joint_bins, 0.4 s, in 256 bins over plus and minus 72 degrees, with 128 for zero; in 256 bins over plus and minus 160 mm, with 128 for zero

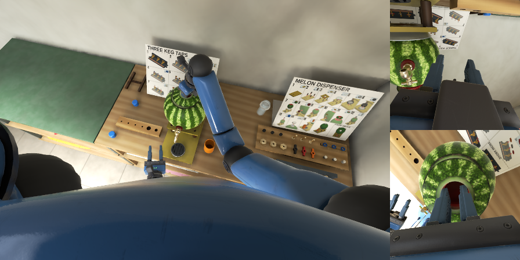R joints -31 25 96 7 -102 163, 539 84 330, 21 26 -94, 77 -64 0, 20. L joints -40 -32 80 -113 -56 -52, 338 225 130, 97 19 -12, -17 98 14, 40. Torso joints 839. Base. Camera 90 6 962, 40 4 -91, 9 -100 0

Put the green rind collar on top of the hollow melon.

127 129 121 128 134 128 58 128 128 128 128 128 128 109 128 128 128 128
